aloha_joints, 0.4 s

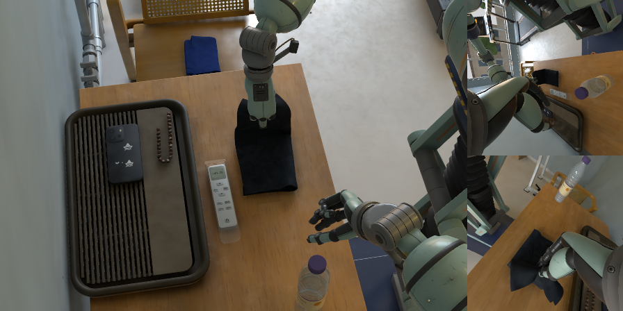R joints 63 56 -83 105 83 -64 -39, 454 -245 132, -4 -32 -95, 7 94 -32, 0, tips 14 37 125, 24 49 125, 6 52 125, -10 43 55. L joints 80 75 -78 137 89 -50 -77, 441 188 349, 73 -11 -68, 42 85 32, 25, tips 15 -27 124, 23 -66 125, 6 -67 125, -10 -40 66. Torso joints 484. Camera 691 818 1578, -8 -55 -83, -99 15 0
[1.397, 1.305, -1.364, 2.387, 1.550, -0.874, -1.337, 0.26, 0.015, -0.027, 0.124, 0.023, -0.066, 0.125, 0.006, -0.067, 0.125, -0.010, -0.040, 0.066, 1.096, 0.982, -1.456, 1.837, 1.440, -1.116, -0.682, 0.00, 0.014, 0.037, 0.125, 0.024, 0.049, 0.125, 0.006, 0.052, 0.125, -0.010, 0.043, 0.055, 0.484]

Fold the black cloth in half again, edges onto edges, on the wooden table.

[1.397, 1.305, -1.364, 2.387, 1.551, -0.874, -1.338, 0.26, 0.015, -0.027, 0.124, 0.023, -0.066, 0.125, 0.006, -0.068, 0.125, -0.010, -0.040, 0.066, 1.101, 0.964, -1.464, 1.841, 1.411, -1.126, -0.650, 0.00, 0.020, 0.076, 0.105, 0.017, 0.031, 0.116, 0.005, 0.036, 0.115, -0.010, 0.043, 0.056, 0.484]
